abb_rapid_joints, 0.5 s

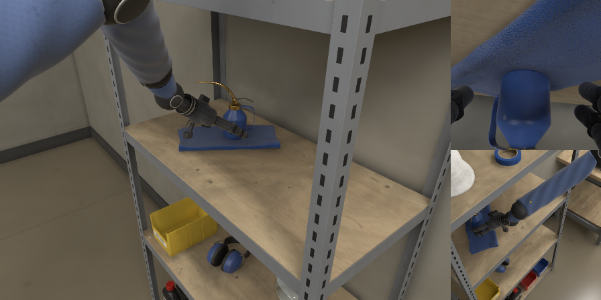R joints -51 137 20 90 -36 -22 75, 986 -671 58, 64 -44 -63, 58 82 1, 125, tips 0 -75 177, 15 73 179, -15 73 178. Torso joints 792. Camera -25 -826 557, 86 13 -50, 14 -99 -2
MoveAbsJ [-50.6,137.0,20.1,89.8,-36.4,-21.9,75.5], vmax, fine, tool0;
g_MoveTo 124.8;
Set_thumb [0.0,-74.7,177.0];
Set_index [15.2,72.7,178.6];
Set_middle [-15.2,72.5,178.5];
Set_torso [792.4];

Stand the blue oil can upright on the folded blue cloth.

MoveAbsJ [-44.9,135.4,19.8,101.1,-42.3,-26.9,80.6], vmax, fine, tool0;
g_MoveTo 125.9;
Set_thumb [0.0,-75.6,176.8];
Set_index [15.2,73.1,178.5];
Set_middle [-15.2,73.1,178.7];
